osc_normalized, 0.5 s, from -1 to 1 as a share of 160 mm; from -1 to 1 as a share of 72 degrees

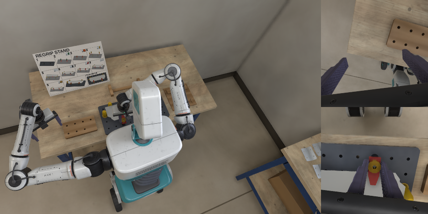R 323 5 71, 0 -1 -100, 15 99 -1, 27. L 354 422 169, 1 0 -100, 35 -94 0, 128. Base. Camera -234 197 1328, 39 -32 -87, -40 -90 15

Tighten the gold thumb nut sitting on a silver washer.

[-0.001, 0.005, -0.001, 0.006, 0.003, -0.075, 0.62, 0.000, 0.000, 0.000, 0.000, 0.000, 0.000, -1.00, 0.000, 0.000, 0.000]
